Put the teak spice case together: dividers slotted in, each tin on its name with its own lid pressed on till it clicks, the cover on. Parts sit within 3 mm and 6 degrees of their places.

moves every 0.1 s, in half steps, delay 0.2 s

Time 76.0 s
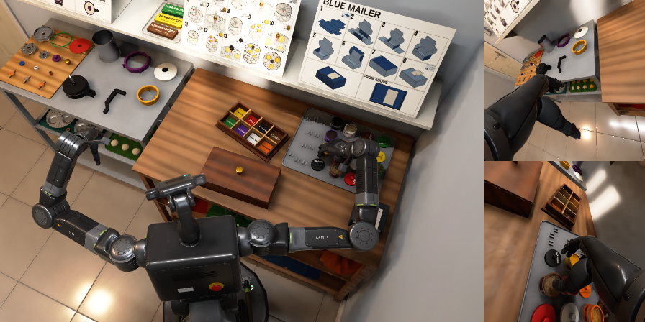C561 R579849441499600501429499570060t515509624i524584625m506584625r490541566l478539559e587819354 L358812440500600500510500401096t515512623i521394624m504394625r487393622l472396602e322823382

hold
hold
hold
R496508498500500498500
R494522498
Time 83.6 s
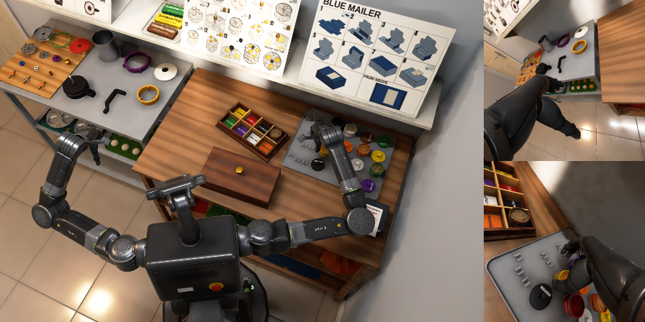C561 R567846463500600500496500600060t515509624i524585625m507584625r490541565l478540558e586819365 L358812440500600500510500401096t515512623i521394624m504394625r487393622l472396602e321823382

R577520462
R555522474
R528516485
hold
hold
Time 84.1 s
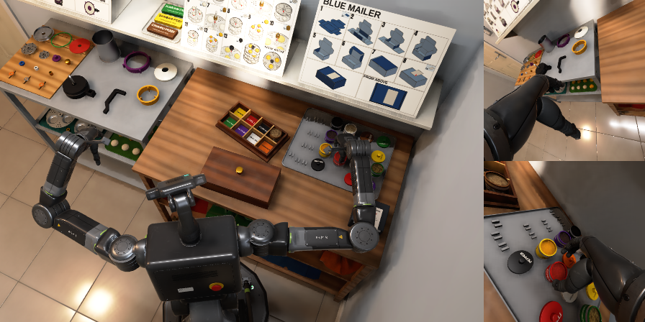C561 R589851453500600500499500600060t515509624i524585625m507584625r490540566l478539560e587818352 L358812440500600500510500401096t515512623i521394624m504394625r487393622l472396602e322823383

hold
hold
R498510498
R498522500
R498528500
R498524498
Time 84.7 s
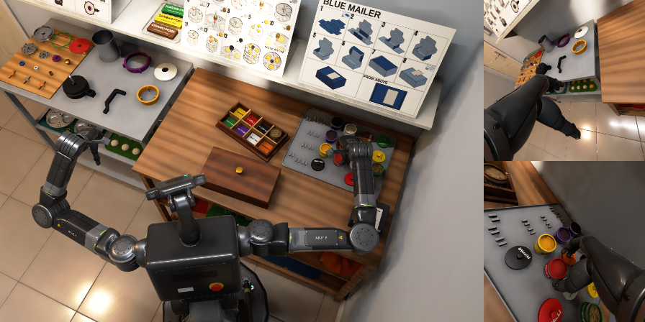C561 R590854452500600500499500600060t515509624i524585625m507584625r490540566l478539560e587817351 L358812440500600500510500401096t515512623i521394624m504394625r487393622l472396602e322823383

R498514496500502500500
hold
hold
hold
Rt500506500i500495500m500495500
hold
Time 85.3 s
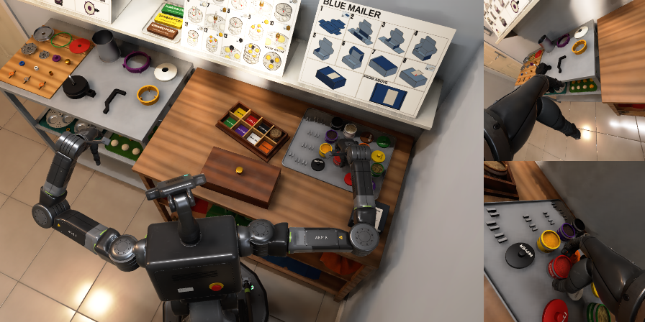C561 R590858452500600500499500600060t515509624i524585625m507584625r490540566l478539560e587817351 L358812440500600500510500401096t515512623i521394624m504394625r487393622l472396602e322823383

Ri500495500m500495500
Rt500504500i500495500m500495500
Rt500504500i500495500m500495500
Rt500504500i500495500m500495500
Rt500499500i500494500m499500500
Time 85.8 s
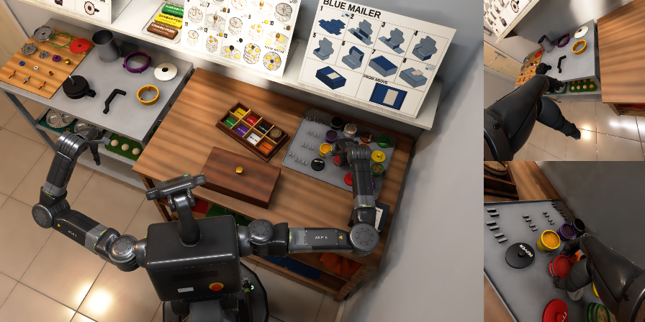C561 R590858452500600500499500600046t515515624i524577626m506577625r490540566l478539560e587817351 L358812440500600500510500401096t515512623i521394624m504394625r487393622l472396602e322823383

Rt500502500i499499500m500499500
Rt500509499i499497499m500496499r500500498l501500499
Rt501516498i499495499m500493498r500500497l501500497
Rt501516498i499494499
Ri499492499m500492498r500500497l501500497
Rr500500497l501501497
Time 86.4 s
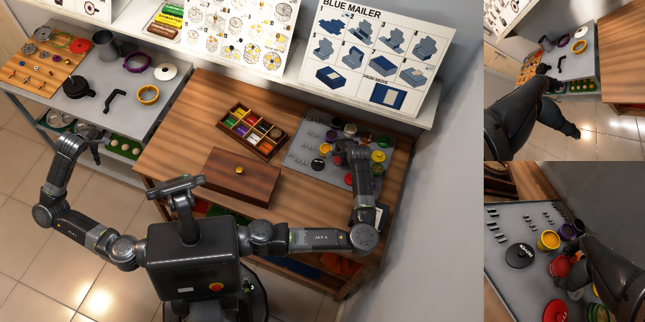C561 R590858452500600500499500600044t515516624i524575625m506576625r490540565l479539559e587817351 L358812440500600500510500401096t515512623i521394624m504394625r487393622l472396602e322823383

hold
Rr500500497l500500498
R498494496t501515497l500500498
R489484482
R473470467r500501497l500501498
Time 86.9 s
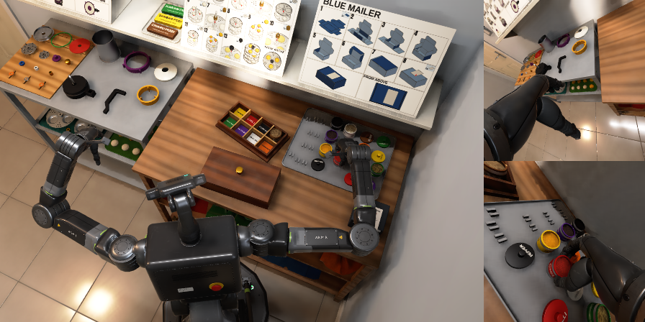C561 R590858452500600500499500600043t515517624i524574625m506575625r490540560l479539554e587817351 L358812440500600500510500401096t515512623i521394624m504394625r487393622l472396602e322823383

R445458458500498500500
R419454462e499500474
R402458483500498500500e500504502
R394460509500498500500t501515498r500501499l500501499e503506538
R393472533e504510568
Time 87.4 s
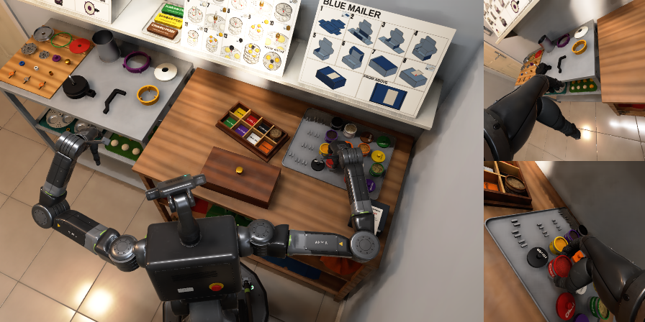C561 R576849445500600501499499600043t515517624i524575626m506575625r490541557l479540552e586816345 L358812440500600500510500401096t515512623i521394624m504394625r487393622l472396602e322823382

R395470547500498500500
R400478555r499502499
R402480559500496500500
R406482563
R406484567
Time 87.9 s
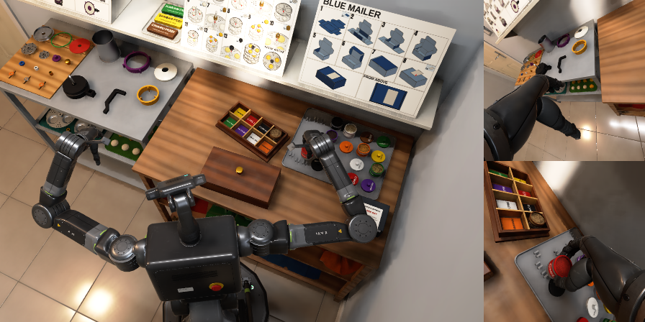C561 R551844457501600500497500600043t515517624i524575626m506575625r490543556l478541551e586820367 L358812440500600500510500401096t515512623i521394624m504394625r487393622l472396602e322823383

R410486569502498500500e461510617
R410488573e455504611
R414490574500498500500
R414492576
R418494576500498500500
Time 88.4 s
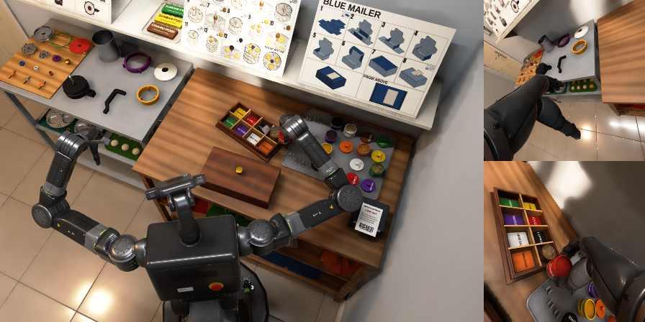C561 R528841475500600500495500600043t515517624i524574626m506575625r490543556l478541551e577822395 L358812440500600500510500401096t515512623i521394624m504394625r487393622l472396602e322823382

R418496578502498500500
R418498580502498500500
R420502578502498500500
R428508572502498500500
R440514562e437496546
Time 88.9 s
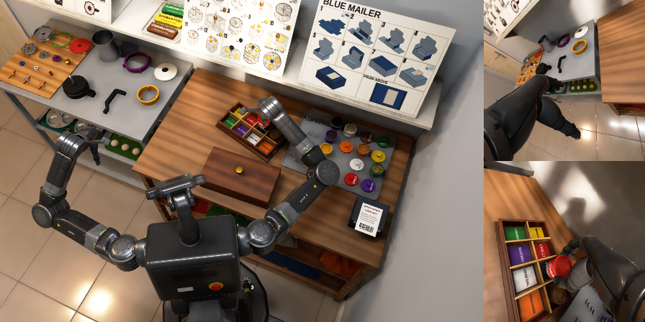C561 R508841496500600499493501600043t515517624i524574626m506575625r490543556l478541551e559822417 L358812440500600500510500401096t515512623i521394624m504394625r487393622l472396602e322823382

R465524539
R486528516
R500524502
hold
hold
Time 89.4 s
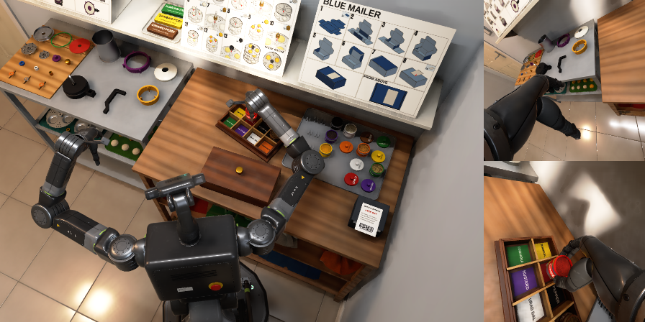C561 R499846505500600499493501600043t515517624i524574626m506575625r490543556l478541551e550823424 L357812440500600500510500401096t515512623i521394624m504394625r487393622l472396602e321823382

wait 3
R502498498
hold
R502498498
hold
hold
R500516496
R498534496
R498544496
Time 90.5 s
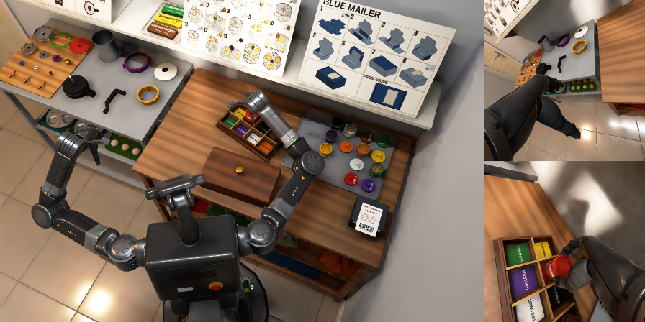C561 R500847505500600500493500600043t515517624i524574626m506575625r490543556l478541551e551824423 L358812440500600500510500401096t515512623i521394624m504394625r487393622l472396602e321823382

R498538498
R500522498
R502508498
hold
hold
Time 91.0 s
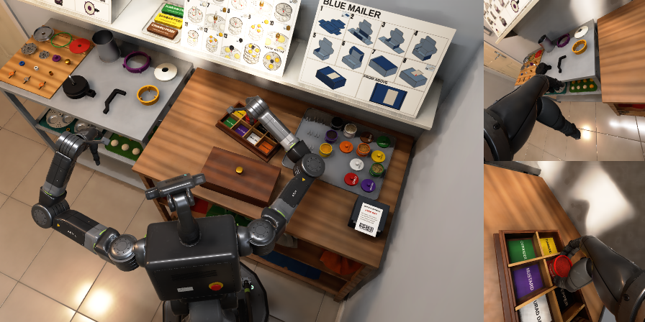C561 R499856505500600500493500600043t515517624i524574625m506575625r490543556l478541551e552828422 L358812440500600500510500401096t515512623i521394624m504394625r487393622l472396602e321823382

hold
Rt500508499i500496499m500496499
R500496498t500501500i500500501m500499500
R500494498t500499500i500501500m500501500
R500490498t500499500i500502500m500502500
R504476496t500498500i500502500m500502500
R512464492t500498500i500503500m500503500
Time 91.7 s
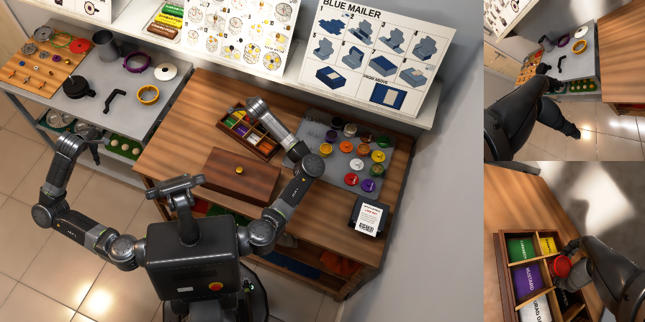C561 R499856504500600500493500600046t515515624i524576626m506576625r490543556l478541551e552828422 L358812440500600500510500401096t515512623i521394624m504394625r487393622l472396602e321823382

R539462479t500493500i500508500m500507500r500498504l500500502
R567472464500504500500t500495500r500499503l500499503
R591478453500506500500t500497500r500498507l501498506e566492448
R602486447500508500500r500500504e570492438
R604488447500508500500r500500504l500500503
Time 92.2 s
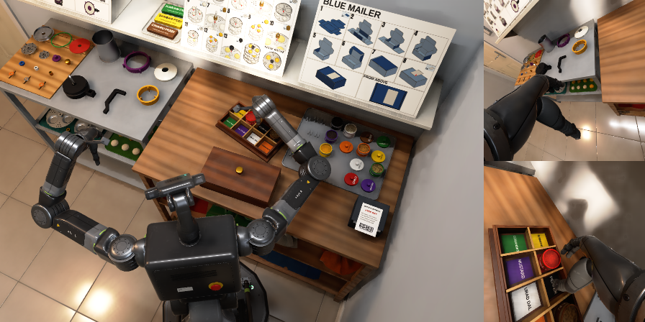C561 R511848498500600500495500600060t515509624i524584626m506584625r490542560l478540554e560825416 L358812440500600500510500401096t515512623i521394624m504394625r487393622l472396602e321823382

R602490445500508500500r500500502l500500502
R602492445498506500500r500500502l500500502
R604494445498508500500
R604494445498508500500r500499501
R604494445500508500500r500499501l501500501
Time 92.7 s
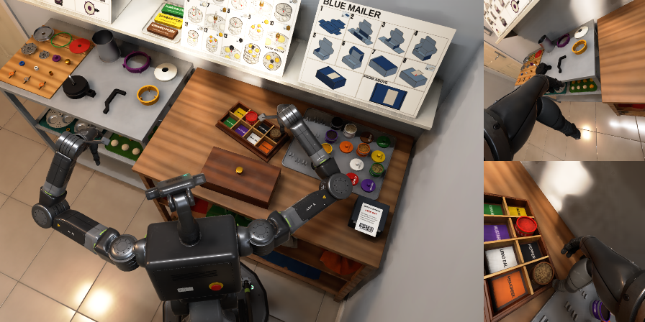C561 R533847486500600500501500600060t515509624i524584626m506584625r490541564l478539558e573824401 L358812440500600500510500401096t515512623i521394624m504394625r487393622l472396602e321823382

R602496447500508500500
R604496445500508500500r500499501
R602496445500508500500
R604496445500508500500
R602498447500508500500
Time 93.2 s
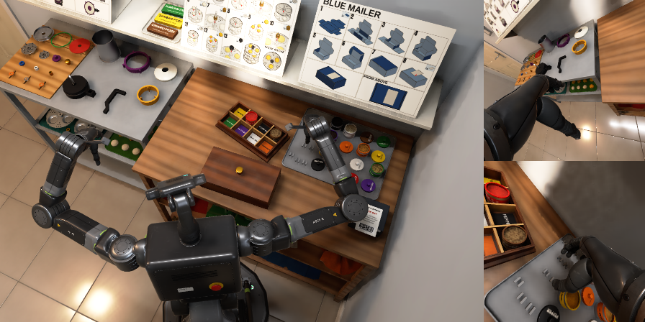C561 R559846473500600500508500600060t515509624i524584626m506584625r490540566l479539559e583823380 L358812440500600500510500401096t515512623i521394624m504394625r487393622l472396602e322823382

R602500447500508500500
R604500445500508500500
R604500445498508500500
R602500445500508500500e503494450
R602502445500508500500e501500456
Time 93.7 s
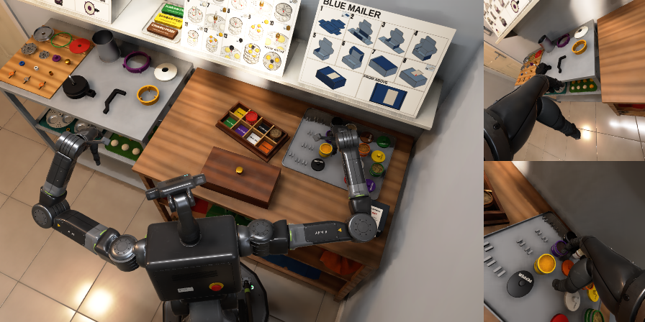C561 R587846458500600500515500599060t515509624i524584626m506584625r490540566l479539559e587817358 L358812440500600500510500401096t515512623i521394624m504394625r487393622l472396602e322823383

R602502445500508500500e499496458
R602506445500508498500
R602508447500508498500
R597510449500508500500
R579514456500506500500
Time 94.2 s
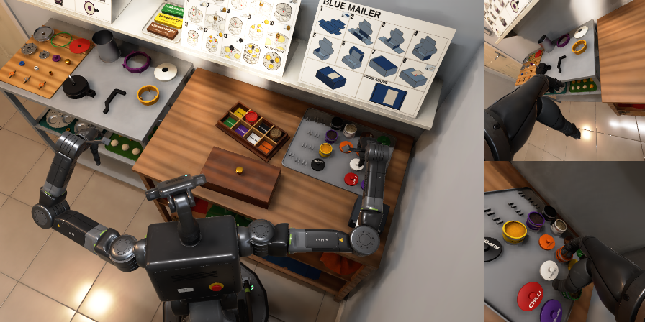C561 R610848446500600500521500598060t515509624i524584626m506584625r490540566l479539560e587817350 L358812440500600500510500401096t515512623i521394624m504394625r487393622l472396602e321823382

R555516468
R526510483500502498500
R508502492
hold
hold
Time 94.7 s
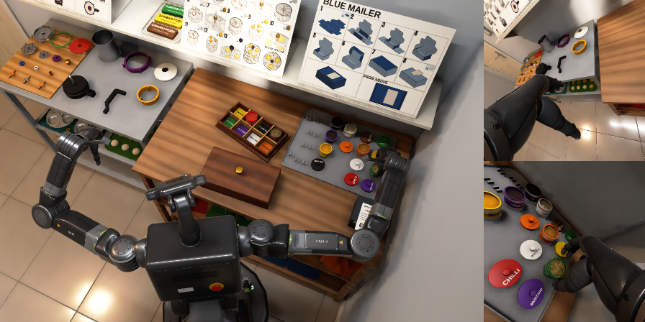C561 R625852438500600500525500597060t515509624i524584626m506584625r490540566l479539560e586816346 L358812440500600500510500401096t515512623i521394624m504394625r487393622l472396602e322823382

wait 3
R496496500
hold
R496496500
hold
hold
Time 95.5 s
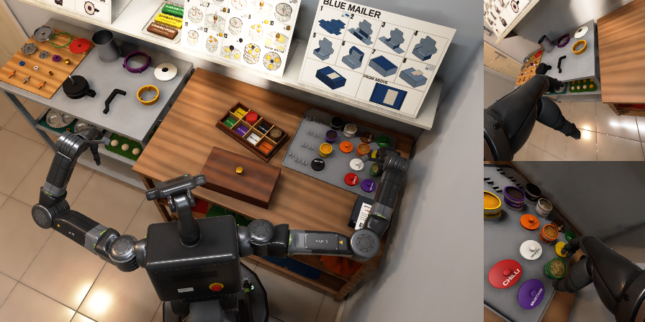C561 R625852438500600500525500597060t515509624i524584626m506584625r490540566l479539559e586816346 L358812440500600500510500401096t515512623i521394624m504394625r487393622l472396602e322823382

hold
R498508500
R498522500
R498528500
R498526498
R498514498
hold
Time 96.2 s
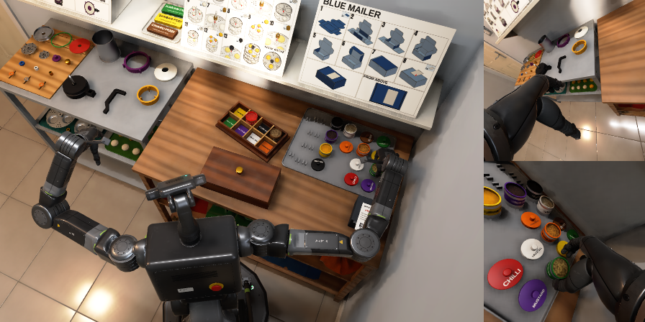C561 R625856439500600500525500597060t515509624i524584626m506584625r490540566l479539560e586816346 L358812440500600500510500401096t515512623i521394624m504394625r487393622l472396602e322823382

hold
Rt500503500i500498500m500497500
Rt500505500i500496500m500495500
Rm500495500
Rt500504500i500495500m500495500
Rt500504500i500495500m500495500
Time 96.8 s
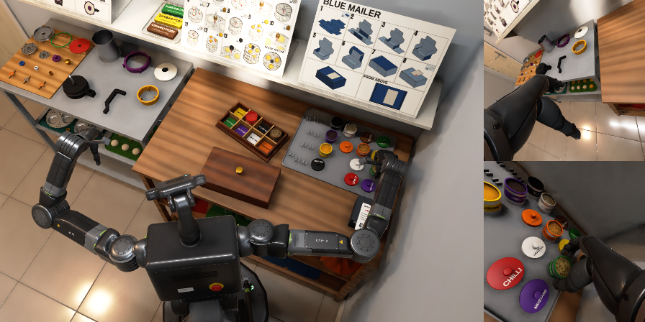C561 R625858438500600500525500597054t515512624i524582626m506581625r490540566l479539559e586816345 L358812440500600500510500401096t515512623i521394624m504394625r487393622l472396602e322823382

Rt500504500i500494500m500495500
Rt500499500i500494500m500495500
Ri500494500m500500499
Rt500501500i500498500m500499500
Rt501508499i499498499m500498499r500500499
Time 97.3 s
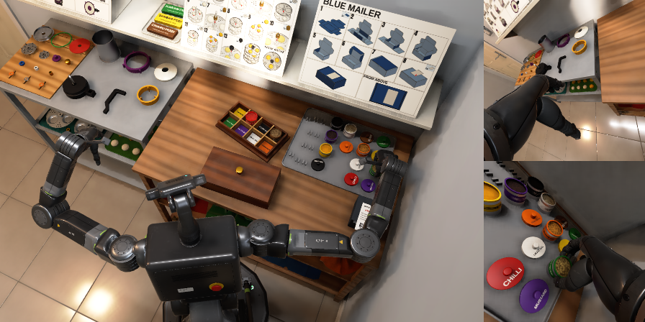C561 R625858438500600500525500597046t515514625i524574626m506575626r490540566l479539560e586816345 L358812440500600500510500401096t515512623i521394624m504394625r487393622l472396602e322823382

Rt501515498i499496499m500494499r500500497l500500497
Rt501517497i499494498m500493498
Rt501515498i499493499r500500497
Rt501515498i499492499m500492498r500500497l501501498
R492484502l501501498
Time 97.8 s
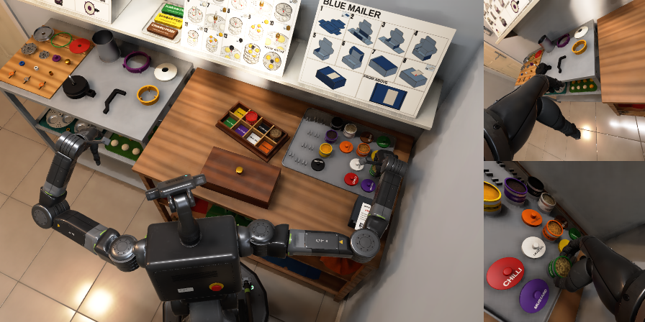C561 R625858438500600500525500597043t515516624i524574625m506575625r490540563l479539557e586816345 L358812440500600500510500401096t515512623i521394624m504394625r487393622l472396602e322823382

R482462505r500500497l501501498
R458446517500498500500r500501497l500500498
R427444528500494500500
R407454537500492500500r500501497l500500498e501506518
R397462541500492500500
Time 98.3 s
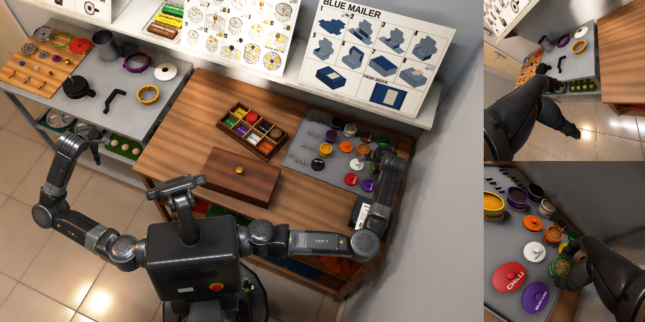C561 R620851441500600500524500597043t515516624i524573626m506575625r490540559l479540554e586815347 L358812440500600500510500401096t515512623i521394624m504394625r487393622l472396602e321823382

R395470543500494500500
R391474543500494500500t500515498r500501499l500501499
R391478543500494500500
R393482541500492502500
R391484543500492502500r500501499l500501499
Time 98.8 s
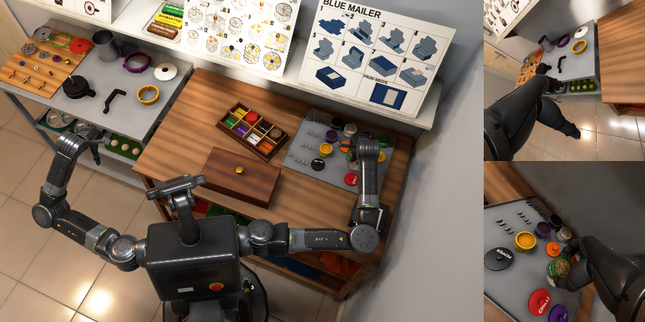C561 R594843452501600500519500598043t515516624i524573626m506575625r490541557l478541552e587817354 L358812440500600500510500401096t515512623i521394624m504394625r487393622l472396602e322823383

R393486543500492500500
R391486543500494500500
R393488541500494500500
R393488543502494500500
R393492543502492500500e478510583
